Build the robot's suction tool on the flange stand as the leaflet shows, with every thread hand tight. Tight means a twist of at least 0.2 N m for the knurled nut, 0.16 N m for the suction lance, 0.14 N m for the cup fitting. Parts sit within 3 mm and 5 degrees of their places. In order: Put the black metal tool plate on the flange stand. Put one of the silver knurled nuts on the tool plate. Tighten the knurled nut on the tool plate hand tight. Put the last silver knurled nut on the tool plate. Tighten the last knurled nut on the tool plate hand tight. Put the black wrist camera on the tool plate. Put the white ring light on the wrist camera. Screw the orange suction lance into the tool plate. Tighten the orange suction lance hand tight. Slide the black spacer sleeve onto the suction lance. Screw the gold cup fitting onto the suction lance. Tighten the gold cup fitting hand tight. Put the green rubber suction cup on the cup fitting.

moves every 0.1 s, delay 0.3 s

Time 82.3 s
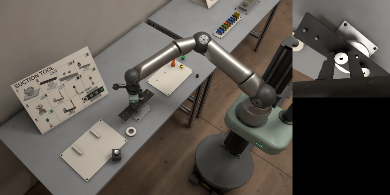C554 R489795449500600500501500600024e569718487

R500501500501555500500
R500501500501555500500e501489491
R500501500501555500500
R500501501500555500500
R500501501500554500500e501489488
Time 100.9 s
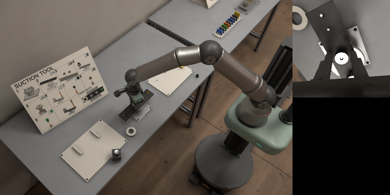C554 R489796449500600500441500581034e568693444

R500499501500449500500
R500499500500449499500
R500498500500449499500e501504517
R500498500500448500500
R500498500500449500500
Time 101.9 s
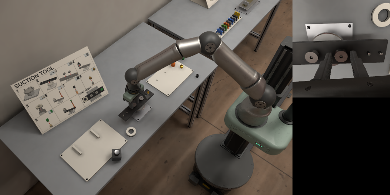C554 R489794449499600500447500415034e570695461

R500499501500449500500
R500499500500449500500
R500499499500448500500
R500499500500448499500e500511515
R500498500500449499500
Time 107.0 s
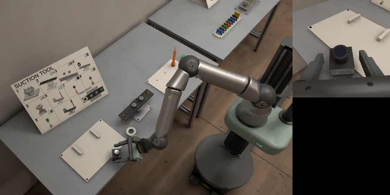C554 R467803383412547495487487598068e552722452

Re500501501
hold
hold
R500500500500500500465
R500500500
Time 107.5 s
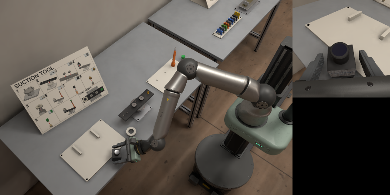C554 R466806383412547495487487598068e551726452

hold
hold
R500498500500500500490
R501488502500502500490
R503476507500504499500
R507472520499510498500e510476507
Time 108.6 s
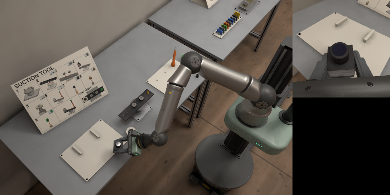C554 R469795392413549507501489599043e555717454

R519493547497519498500e512487516
R520493548496519498500e513488517
R520493548496519499500e513489517
R519493548497519499500e513490517
R518494544497517499500e513490515
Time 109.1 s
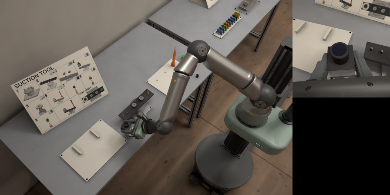C554 R479789416422554532535495594043e562708463

R516495537497515500500e512492513
R509496521
R503499507500503500500
hold
hold
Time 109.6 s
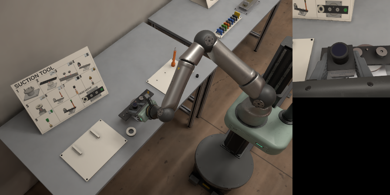C554 R489785440436558551563500578043e569702472

R488500497
R476500494
R474501494
R479501495e490512495
R484501496
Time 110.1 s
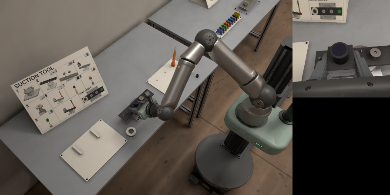C554 R488785441438558553565500576043e569702471

R487502497
R491502498
R495504499
R498507499
R500510499
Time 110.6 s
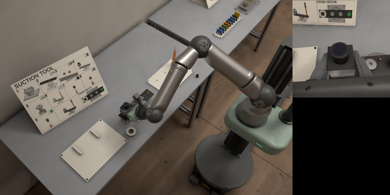C554 R477786439438558553565500576043e564708468

R500510500
R500508500
hold
hold
R500504500
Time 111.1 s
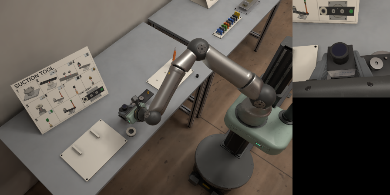C554 R475790438438558553565500576043e562710467

R500507500e497507502
R500509500
R500511500
hold
hold
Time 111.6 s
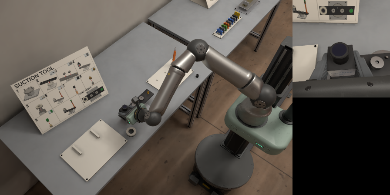C554 R475791438437557553565500576044e561711467

R500504500
R500499500
R500497500
hold
hold
R500498500499500499520
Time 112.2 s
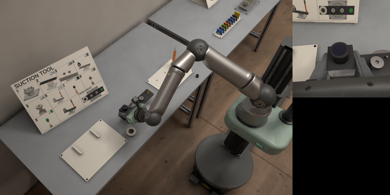C554 R475791438437557553565500576043e561711467

hold
hold
hold
R500501500
hold
hold
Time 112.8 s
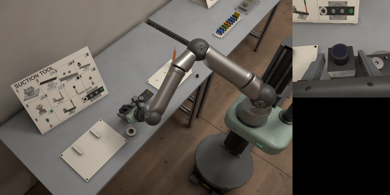C554 R475791438438557553565500576063e562711467

R505488496
R510475491e509484499
R513468489e511481498
R513472488e510482497
R515493479500496500500e503492494
R516519471500493500500e494505492
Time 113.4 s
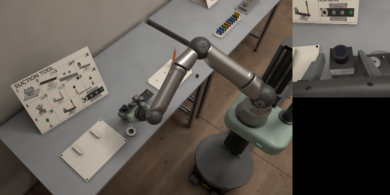C554 R477785436438558553565501576063e564707467

R514538470501492500500e486516491
R512544473500492500504e482523490
R510541478500493500500e484523491
R507532483500495500500e488519492
R504518490500497500500
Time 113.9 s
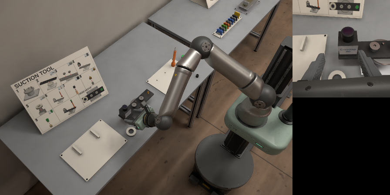C554 R485787424433558547558500581063e563706463

hold
hold
hold
hold
hold
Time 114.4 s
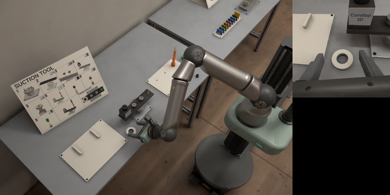C554 R488801417430557542551500586067e558714460

R494512503
R489524506
R489524506e492519501
R493517504e494516502
R496511503
R497506502
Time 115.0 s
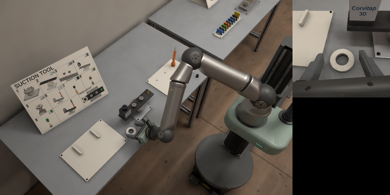C554 R485807419430558542552500586067e556717459

hold
hold
hold
R500500500500501499474
hold
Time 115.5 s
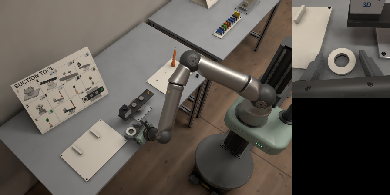C554 R483811420430558542551500586067e554722460

R500500499500500500500
hold
R500495500500500500490
R500485501500500500490
R501473502e509481505
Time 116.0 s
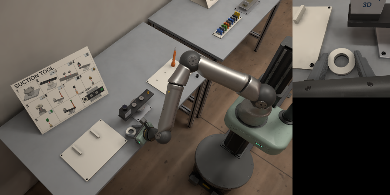C554 R483811420430558542552500585049e554722460

R501462503e513475508
R500456505e517470509
R501454508500499500500e520469510
R501454511e523469511
R502454513e524470510
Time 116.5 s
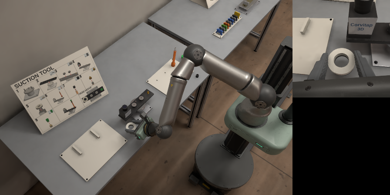C554 R484798421430558542552500585049e558714462

R502463516e523475511
R503477521e520482514
R502488518500499500500
R501496509
hold
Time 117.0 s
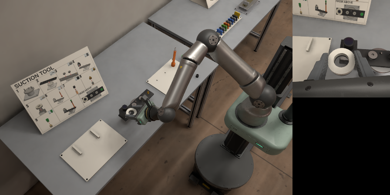C554 R485775428430558542551500586049e570698467

hold
hold
R490500506
R480500512
R479502512e495509504
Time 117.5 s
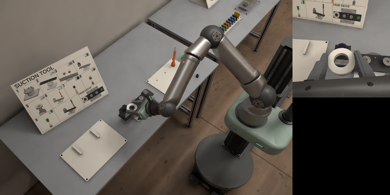C554 R485774432430558541550500586049e574695471

R484502509e495509504
R490503507e496506503
R494504504e497504501
R497508501e496506500
R499511500e495507500
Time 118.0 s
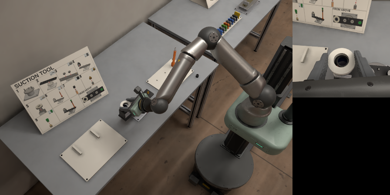C554 R477774437430558541550500586049e572698472

R500511500e495506500
R501511500e496506500
R500513500500500500490e495507500
R500510500500500500490e496506500
R500511500500500499490
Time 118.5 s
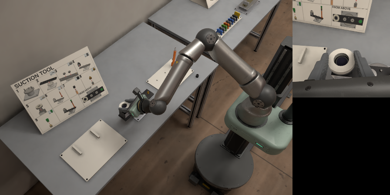C554 R476779437430558541550500586047e570701472

hold
hold
hold
hold
hold
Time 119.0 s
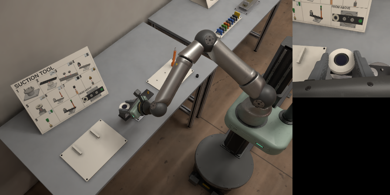C554 R476780437429556542551500586047e569703472

R499502500
R499494500
R499486500
R500482500e507491501
R500488500e504495502
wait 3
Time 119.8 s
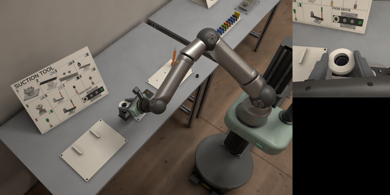C554 R476776437430558541550500586047e571700472

R501499499502500504500
R501498499504500508500
R501499500504500508500
R500500500503500506500
R500501500502500504500
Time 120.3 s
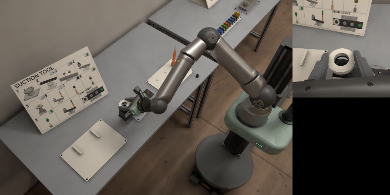C554 R476774437428554542550500586047e571699472

R500503500502500503500
R500507500
R500510499e495508502
R500508500
hold
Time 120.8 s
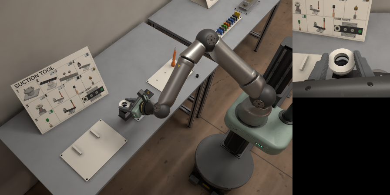C554 R476775437423545545550500586047e570700470

hold
hold
R500504500
R500509500
R500511500
R500510500
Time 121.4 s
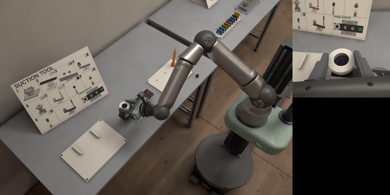C554 R476778437423545545550500586047e569702470

hold
R500502500
hold
hold
R500505500
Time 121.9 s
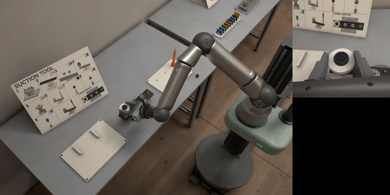C554 R476782437423545545550500586047e567704470

R500507500
R500509500
R500511500
hold
hold
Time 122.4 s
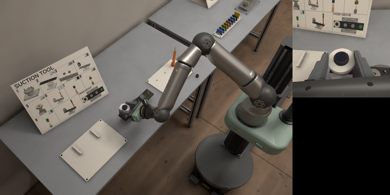C554 R476782437422544545550501586047e567704470

R500504499e500503503
R500499499
R500498499
hold
hold
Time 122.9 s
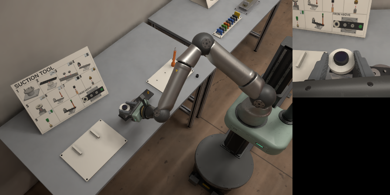C554 R476782437422544545551501586047e566705470

R500498499500500499525
hold
hold
hold
hold
hold
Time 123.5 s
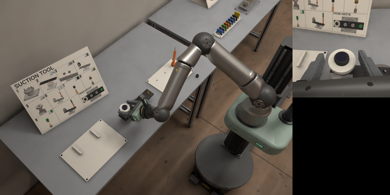C554 R476782437423545545551501586072e567705470

R506490501499500499500
R513480503498500497500
R522474513496500493500e529472514
R524475521495500490500
R517484516e528472503
R506495504499500498500e514477485
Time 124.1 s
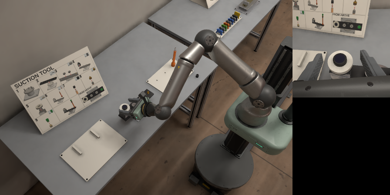C554 R479777438424548544551501586072e571700471

Re507481477
Re506483476
R505497506499500498467e514479478
R517491521496500493500e531472490
R528487535493500489500e543471503
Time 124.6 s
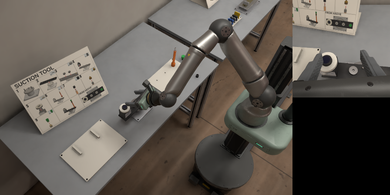C554 R486771443428556542550500586072e582686469

R530490541493500488500e544477508
R529496542493500487500e538484509
R528500543493500488500e533489511
R527501545493500489500e529494515
R527502545494500489500e526499520
